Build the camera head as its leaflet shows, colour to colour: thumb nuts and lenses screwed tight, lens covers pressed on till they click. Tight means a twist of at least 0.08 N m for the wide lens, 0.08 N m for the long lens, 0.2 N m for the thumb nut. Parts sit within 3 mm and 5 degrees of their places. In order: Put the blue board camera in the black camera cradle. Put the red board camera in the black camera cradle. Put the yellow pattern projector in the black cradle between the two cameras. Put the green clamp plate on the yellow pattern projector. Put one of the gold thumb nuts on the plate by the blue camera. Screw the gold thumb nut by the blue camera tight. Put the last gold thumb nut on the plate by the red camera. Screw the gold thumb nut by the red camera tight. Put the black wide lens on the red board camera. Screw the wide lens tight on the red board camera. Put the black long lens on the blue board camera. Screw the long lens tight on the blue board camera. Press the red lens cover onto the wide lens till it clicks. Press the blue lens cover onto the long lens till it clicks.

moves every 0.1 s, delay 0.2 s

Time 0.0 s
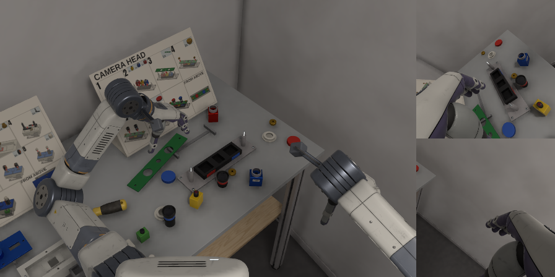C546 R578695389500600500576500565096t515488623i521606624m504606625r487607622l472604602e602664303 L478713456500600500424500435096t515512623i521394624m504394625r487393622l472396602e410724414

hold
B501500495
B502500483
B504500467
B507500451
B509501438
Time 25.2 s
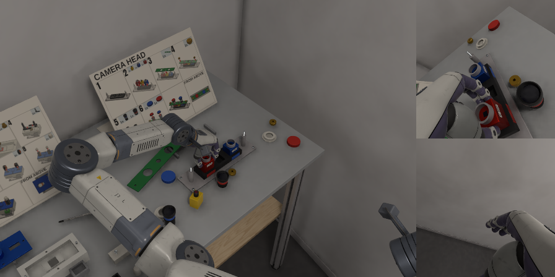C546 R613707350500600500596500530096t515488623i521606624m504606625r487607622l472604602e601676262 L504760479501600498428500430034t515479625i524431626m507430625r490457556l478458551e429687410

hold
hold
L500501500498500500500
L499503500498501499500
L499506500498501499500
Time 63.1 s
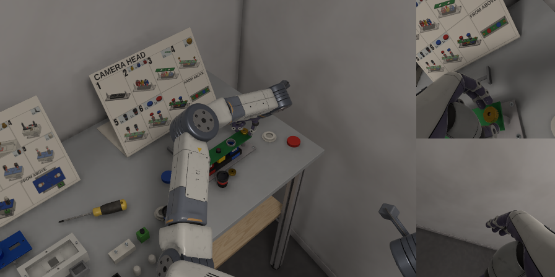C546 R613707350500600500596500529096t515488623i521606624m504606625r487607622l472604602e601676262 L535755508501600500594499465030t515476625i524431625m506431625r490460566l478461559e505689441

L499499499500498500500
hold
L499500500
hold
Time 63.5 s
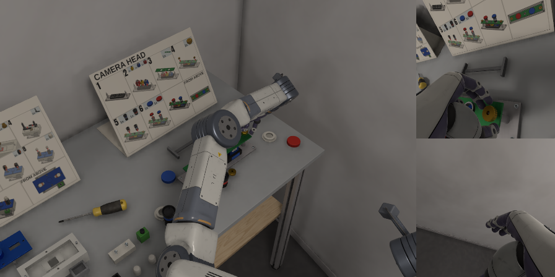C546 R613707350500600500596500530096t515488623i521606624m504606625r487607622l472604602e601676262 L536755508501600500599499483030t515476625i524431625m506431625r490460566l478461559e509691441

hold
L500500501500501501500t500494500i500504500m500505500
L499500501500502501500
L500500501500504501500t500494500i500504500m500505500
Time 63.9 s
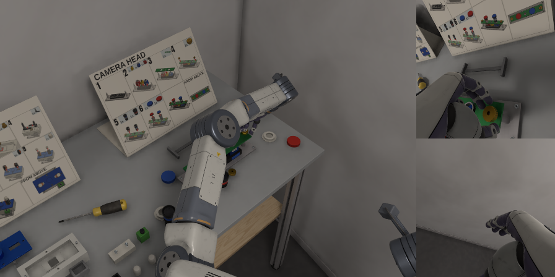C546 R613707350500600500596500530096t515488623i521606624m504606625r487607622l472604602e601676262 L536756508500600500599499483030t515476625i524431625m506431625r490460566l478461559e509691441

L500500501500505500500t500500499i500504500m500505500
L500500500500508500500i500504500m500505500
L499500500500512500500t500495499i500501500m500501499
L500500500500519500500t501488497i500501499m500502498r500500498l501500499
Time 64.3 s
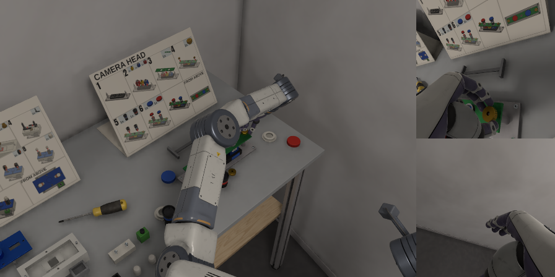C546 R613707350500600500596500530096t515488623i521606624m504606625r487607622l472604602e601676262 L536755508500600500597500477021t515473625i524436625m506437626r490460566l478461559e507690441

L500500500500527500500t501483496i499504498m500504497r500500497l501499497
L499500501500536500500t501483495i499505498m499506497
L498500501500542499500t500485496r500500497l501500497
L498500501500544499500r500500497l500500498
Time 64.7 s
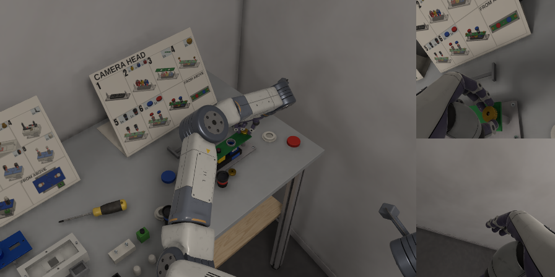C546 R614708350500600500596500530096t515488623i521606624m504606625r487607622l472604602e601676261 L536756508499600500586501449018t516470624i524436625m506437625r490460564l479460557e495687441

L500500500501543500500l500500498e452506496
L501500500501542500500r500500497l500500498e464491491
L500500500500545500500e467484487
L499500501500551500500m501506498r500499497l500499498
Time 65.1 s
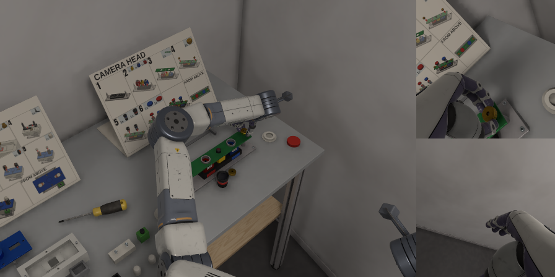C546 R613707350500600500596500530096t515488623i521606624m504606625r487607622l472604602e601676261 L536756508500600500542500409018t516470624i524437625m505437624r490460561l479460555e476688440

L499500501500551500500
L499500501500546500500
L500500501500541500500i499506499r499499498l500499498
L500500501500539499500
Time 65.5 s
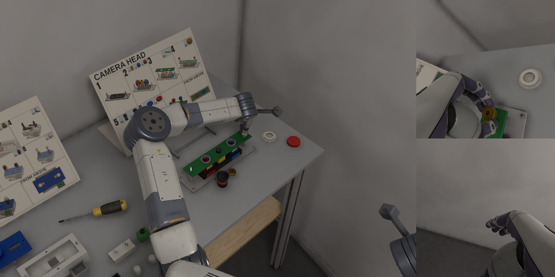C546 R613707350500600500596500530096t515488623i521606624m504606625r487607622l472604602e601676261 L535756508500600500476500403018t516469624i524436625m506437625r490459558l478459553e464686436

L500500501500539499500
L500501501500539500500t499486496i499506498r500498499
L500501501500540501500
L501501500500542500500
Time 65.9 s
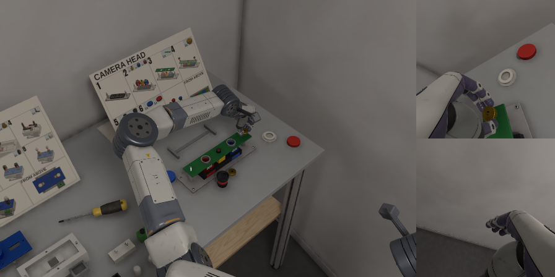C546 R613707350500600500596500530096t515488623i521606624m504606625r487607622l472604602e601676261 L535756508500600500429500429018t516470624i524436625m507437625r490458556l478458551e459695436

L501500500500545500500
L501500501501545500500
L500500501501544500500
L500500500500540500500
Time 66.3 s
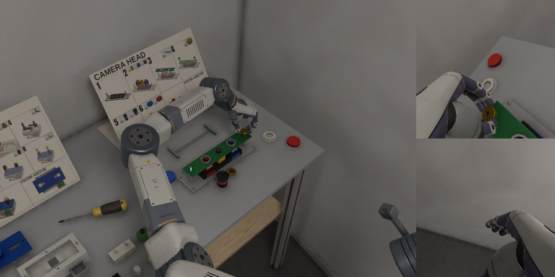C546 R613707350500600500596500530096t515488623i521606624m504606625r487607622l472604602e601676261 L535756508500600500402500480018t515470624i524437625m507437625r490457556l478458551e466709441

L500501499499527501500
hold
hold
hold
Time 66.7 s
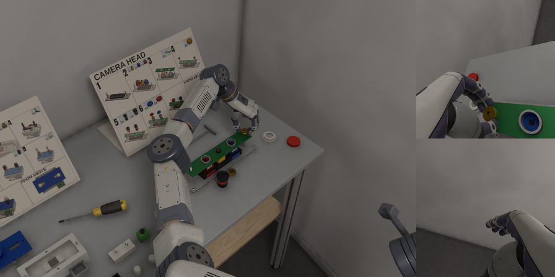C546 R613707350500600500596500530096t515488623i521606624m504606625r487607622l472604602e601676262 L536756509501600500403501525018t516470625i524437625m507438625r490457556l478458551e481719445

L500501499499498501500t499492498i500503499m500503499
L500501500499495501500t501500500i501500500m500501500
L499500500500488500500t501502500i500497500m500498500
L499500500500478500500t501504500i500495500m500496500
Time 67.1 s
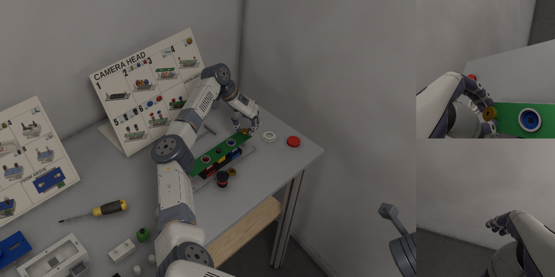C546 R613707350500600500596500530096t515488623i521606624m504606625r487607622l472604602e601676262 L536756508501600500403501524019t515471625i524437625m507437625r490457556l478458551e481719445

L499500500500465501500i499495500m500495500
L500500499500455500500i500498500
L500500498500453499500t499502500m500497500r500502504l500501504
L499500499500455499500i500500501l500501503
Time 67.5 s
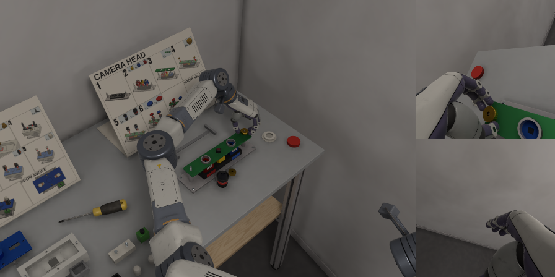C546 R613707350500600500596500530096t515488623i521606624m504606625r487607622l472604602e601676261 L536756509499600500401499488027t516475625i524432625m507433625r490457556l478458551e465706441

L499501500500457500500t499500500i500499501r500502507l501502505
L500500501500460500500r500500504l500500503e508455489
L500499500501461500500r500500504l500500503
L501499499501461499500r500500502l500500503
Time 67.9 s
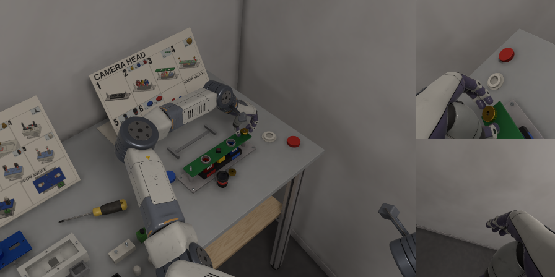C546 R613707350500600500596500530096t515488623i521606624m504606625r487607622l472604602e601676262 L535756508500600500426499433030t515476625i524431626m507431625r490459561l478460555e461689435

L502500499501460499500r500500502l500500502
L502500500500459499500r500500502l501500501
L501500501499455500500l501500501
L500500501500450500500r500501501
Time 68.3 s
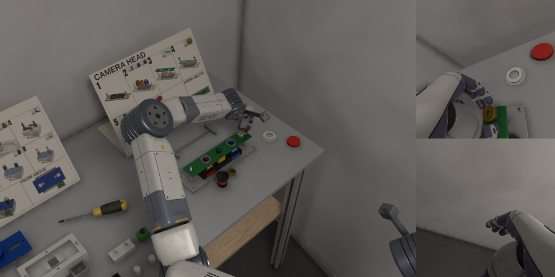C546 R613707350500600500596500529096t515488623i521606624m504606625r487607622l472604602e601676262 L535756508500600501471501404030t515476625i524431626m507431625r490459564l478460558e476672432

L500500501500446500500l500501501e553494501
L500500500500445500500
L500500500500445500500
L500500500500446500500e550521506
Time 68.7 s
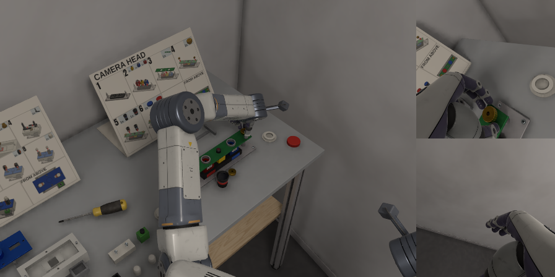C546 R613707350500600500596500530096t515488623i521606624m504606625r487607622l472604602e601676262 L535756508500600500539500408030t515476625i524431626m507431625r490460566l479461559e496669433

L500500500500446500500
L500500500500447500500
L500500499499462500500
L500500500499483500500
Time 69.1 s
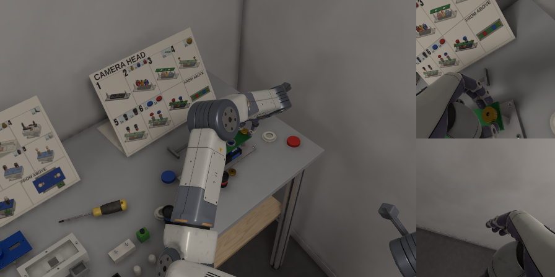C546 R613707350500600500596500530096t515488623i521606624m504606625r487607622l472604602e601676262 L535756508500600501591501459030t515476625i524431626m507431625r490460566l478461560e514680435

hold
hold
hold
hold
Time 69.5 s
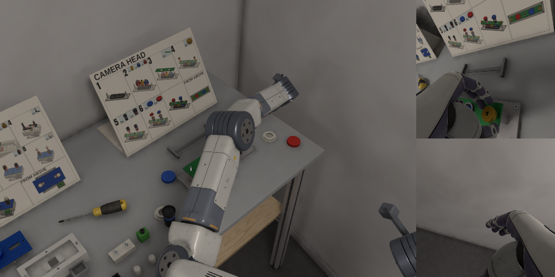C546 R613707350500600500596500530096t515488623i521606624m504606625r487607622l472604602e601676262 L535756508499600500598501483030t515476625i524431626m507431625r490460566l478461560e518685436

hold
hold
L499500501
hold
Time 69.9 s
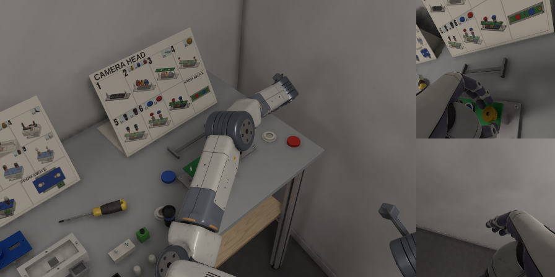C546 R613707350500600500596500530096t515488623i521606624m504606625r487607622l472604602e601676262 L535756508499600500598501482030t515476625i524431626m507431625r490460566l478461560e518685436

hold
hold
L501500499500501499500t500494500i500506500m500504501
L501500498501502499500
L501499499501503499500t500494500i500507500m500505500
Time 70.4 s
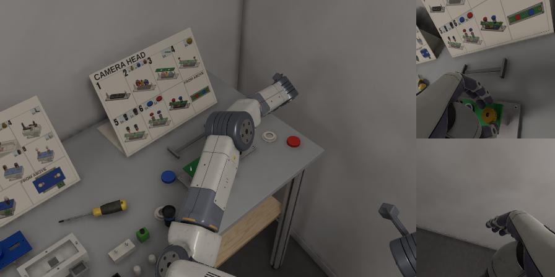C546 R613707350500600500596500530096t515488623i521606624m504606625r487607622l472604602e601676262 L535756508500600500598500482028t515474625i524432626m507432625r490460566l478461560e518685436

L500500499500505500500t499500500i500507500m500506500
L500500500500508500500i499502499m500506499
L500500500500512500500t500494498i499504498m500502499
L501500500500519500500t501486496i499505498m499502498r500500498l501500498e488483496
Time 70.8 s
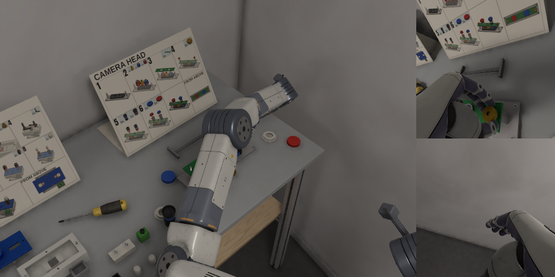C546 R613707350500600500596500530096t515488623i521606624m504606625r487607622l472604602e601676262 L535756508500600500597500475020t515473625i524438626m507437626r490460566l478461560e515682436

L501500500500527500500t501483496i499507498m499503498r500500497
L500499500500540500500t501488497r500500497l501499497
L499499500500551500500r500500497e454474493
L499499500500558500500r500500497l501500498
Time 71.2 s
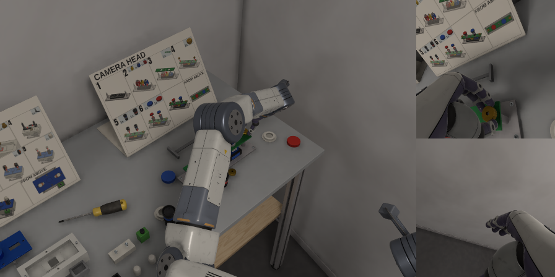C546 R614708350500600500596500530096t515488623i521606624m504606625r487607622l472604602e601676261 L536756508500600500581500442018t515470625i524437626m506436625r490460563l479461557e507674434

L500500500500559500500t501487497i499508498m500505498r500500497l500500498e443489495
L500500500500556499500t500486496r500500497l500500498
L500500500500555499500t501484495i498509497m500506497l500500498e445509499
L500500500500550500500m500506498r500499497l500499498
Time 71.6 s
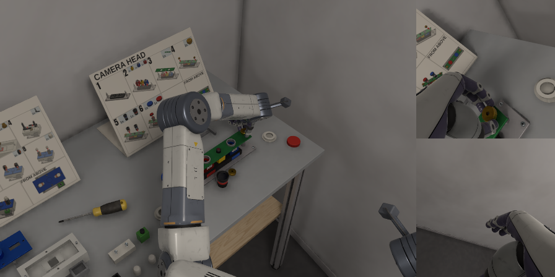C546 R613707350500600500596500530096t515488623i521606624m504606625r487607622l472604602e601676261 L535756508500600499515499401018t515470625i524437626m506437625r490460560l479460555e485670433

L500499500501544500500l500499498
L500499500500540500500t501485496i498510497l500499498
L500499500500540500500
L500500501500540500500i499510497r499499499l500499499
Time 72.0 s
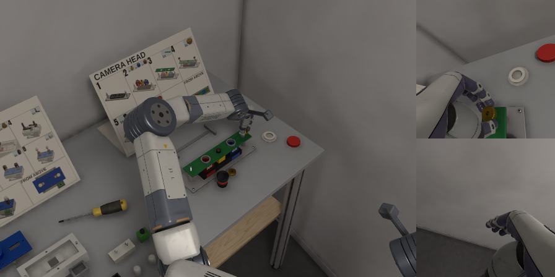C546 R613707350500600500596500530096t515488623i521606624m504606625r487607622l472604602e601676261 L535756508500600499453499412018t515469624i524437626m506437625r490459557l478459552e467679434

L500500500500540500500
L501500500500542500500
L501500500500546500500r500498499
L501499500501546500500
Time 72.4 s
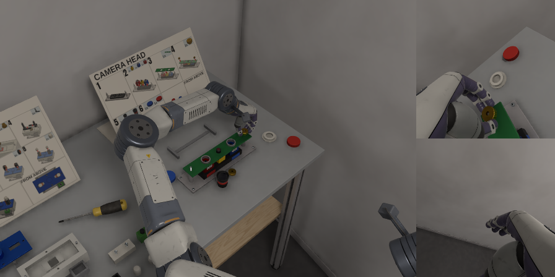C546 R613707350500600500596500530096t515488623i521606624m504606625r487607622l472604602e601676261 L535756508500600499414499449018t515470625i524437626m506437625r490458556l478458551e461697438

L501499500501542500500
L500499501500537500500
L500500501500533500500
L500501499500523501500e543529507
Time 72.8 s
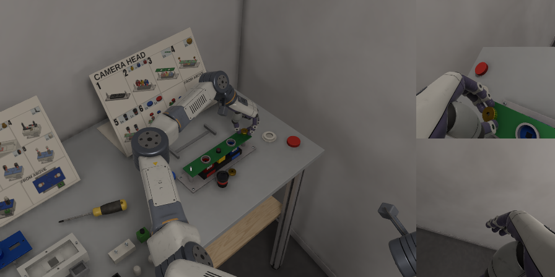C546 R613707350500600500596500530096t515488623i521606624m504606625r487607622l472604602e601676261 L536756508500600500400500505018t516471625i525438626m506438625r490457556l478458551e472714443

L500500498500510501500
Lt498483495i498507498m501503499
L500500500500500501500
L500500500
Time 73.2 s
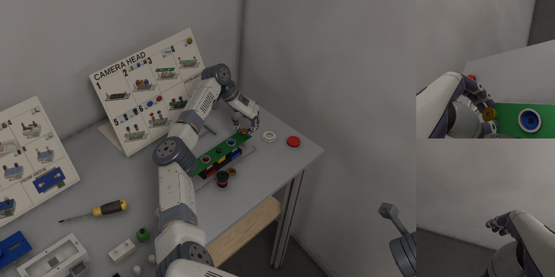C546 R613707350500600500596500530096t515488623i521606624m504606625r487607622l472604602e601676262 L536756508501600500403501526018t515471625i524439625m506438625r490457556l478458551e482721445

hold
L500500500500499501500t501490498i499504499m500503499
L500500500500497501500t500498500i500501500m500501500
L500500501500492501500t500502500i500498500m500498500
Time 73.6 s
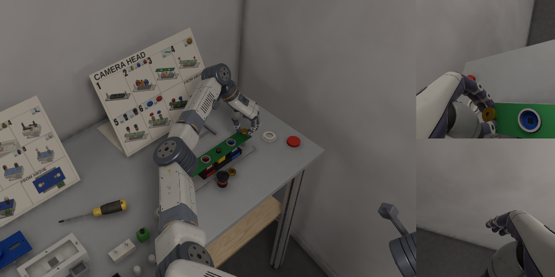C546 R613707350500600500596500530096t515488623i521606624m504606625r487607622l472604602e601676261 L536756508500600500403501526018t514471625i524438626m507437625r490457556l478458551e483721445

L500500501501484501500t500503500i500496500m500496500
L499499501501475500500t501505499i500492500m500492500r500501501l500501501e456463492
L499499500500463500500m500495500r500501502l500500503e453444486
L499499499499454500500t501501499i500496500r500502506l500501504
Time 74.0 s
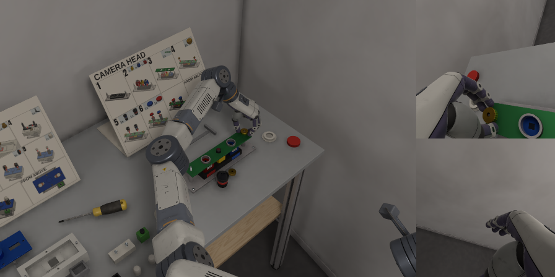C546 R613708350500600500596500530096t515488623i521606624m504606625r487607622l472604602e601676261 L536756508500600500400499507027t514475625i524434626m507433625r490457556l478458551e473715443

L498500499500452499500r500501504l501503504
L498502500500454499500r500501507l501502505
L499501501501456500500t500499500r500501505
L500500501501459500500r500501503
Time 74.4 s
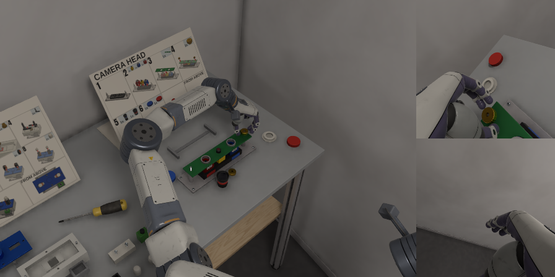C546 R613707350500600500596500530096t515488623i521606624m504606625r487607622l472604602e601676262 L535756508500600499415499447031t515477624i524430626m507431625r490459562l478461556e461694437

L501499500501460500500r500500502l500500502e535443487
L501499499500460499500r500500501
L502499499500459499500
L502500500500456500500e572461485
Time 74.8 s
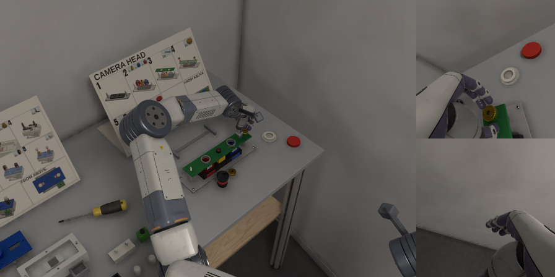C546 R613707350500600500596500530096t515488623i521606624m504606625r487607622l472604602e601676262 L535756508500600499457499410030t515476624i524430626m507431625r490460566l478461560e473672432

L501501500500451500500e566478489
L501501500500447500500e549498498
L500500501500445500500e533513507
L499499502500445500500e531521511
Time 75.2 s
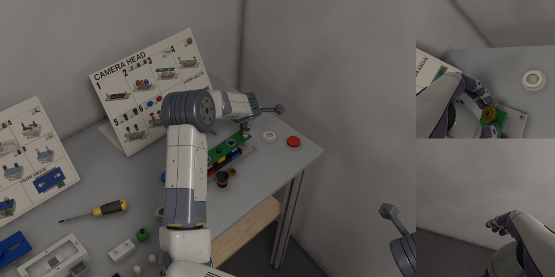C546 R614708350500600500596500529096t515488623i521606624m504606625r487607622l472604602e601676262 L536756508500600500521499402030t515476624i524430626m507431625r490460566l478461560e498663428

L498500501500445500500
L499501500500445500500
L500500499500446500500
L500500499499453500500
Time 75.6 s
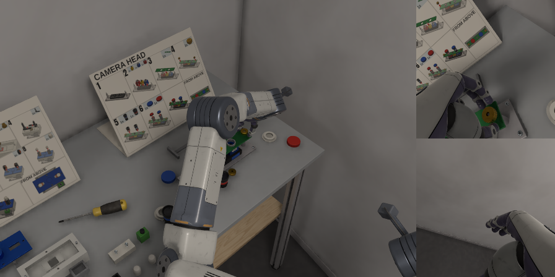C546 R613707350500600500596500530096t515488623i521606624m504606625r487607622l472604602e601676262 L536756508501600501582500443030t515476624i524430626m507431625r490460566l478461560e512673432

L499500499499472500500
hold
L499499500
hold
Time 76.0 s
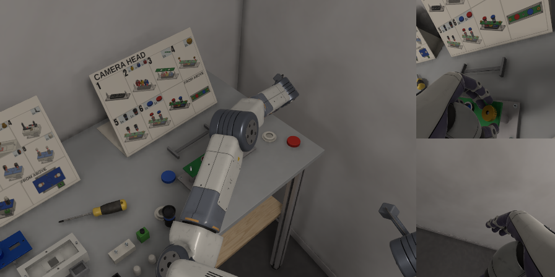C546 R613707350500600500596500530096t515488623i521606624m504606625r487607622l472604602e601676262 L536756508500600501599500483030t515476624i524430626m507431625r490460566l478461560e520683435

hold
L499501501499501500500t500497500i500505500m500504500
L499501501499502500500t500495500i500506500m500505500
L499500501500503500500i500506500m500505500
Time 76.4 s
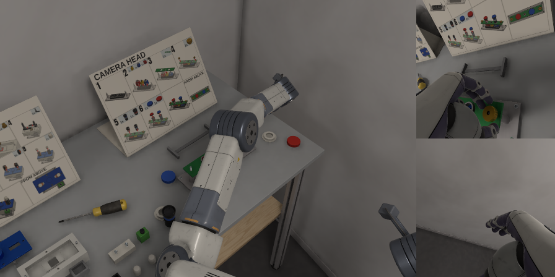C546 R613707350500600500596500530096t515488623i521606624m504606625r487607622l472604602e601676261 L536756508500600500598500482029t515475624i524431626m507432625r490460566l478461560e520684435

L500499500500505500500t500496500i500506500m500505500
L500499500500508500500t500501500i500506500m500505500
L500500500500512500500t500499500i500502500m500501500e495487496
L500500500500519500500t500493498i499504498m499502498r500500499l501500499
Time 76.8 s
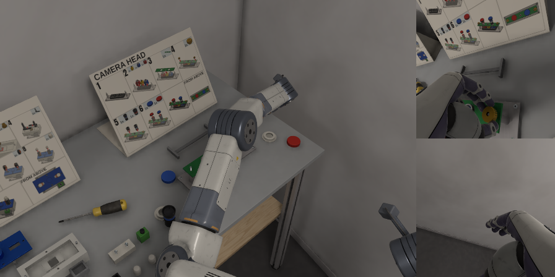C546 R613707350500600500596500530096t515488623i521606624m504606625r487607622l472604602e601676261 L535756508500600500597500476020t515473625i524438626m507437626r490460566l478461560e519682435

L501500499500528500500t501487497i499505498m499504498r500500497l501500497
L500500500500541500500t501484495i498507497m500506497
L499499500500552500500t500486496i498508497r500500497l501500497e459469491
L499499500500557499500t500486496i498509497m500507497r500500497l501499497
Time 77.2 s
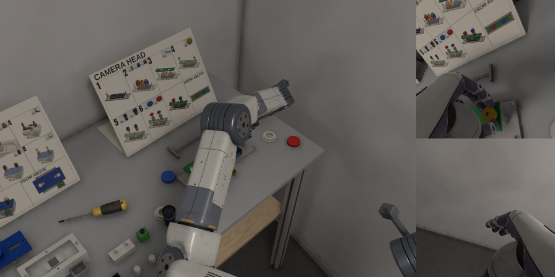C546 R613708350500600500596500530096t515488623i521606624m504606625r487607622l472604602e601676261 L536756508500600499581500441018t516471624i524438626m506437625r490460564l479461557e511673432

L500499500500558499500e446484495
L500499500500557500500m500506498r500500497l500500498
L500499499500555500500r500500497l500500498e441508502
L499499499501549500500
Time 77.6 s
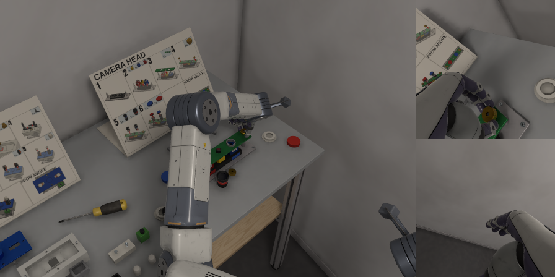C546 R613707350500600500596500530096t515488623i521606624m504606625r487607622l472604602e601676261 L536756508500600499515499401018t516471624i524438625m506438625r490460561l479460554e491666431

L499499500500544499500
L499499500500540499500r500499498l500499498
L499500500500540500500
L499500500500539500500
